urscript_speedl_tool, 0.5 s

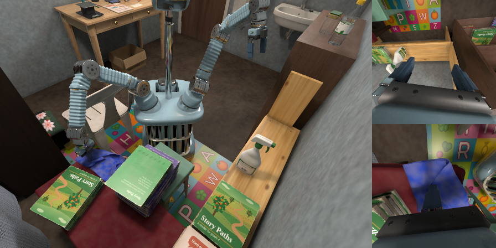R -494 997 619, 0 100 0, 46 0 89, 0. L 410 466 967, 21 94 -27, 79 0 61, 94. Camera 1476, 5 73 68, 100 -7 0

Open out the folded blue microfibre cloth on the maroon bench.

speedl(in_tool([0.001, 0.000, 0.000, 0.00, 0.00, 0.00]), a=5) # right
rq_move(174) # right
speedl(in_tool([0.000, 0.000, 0.000, 0.00, 0.00, 0.00]), a=5) # left
rq_move(0) # left
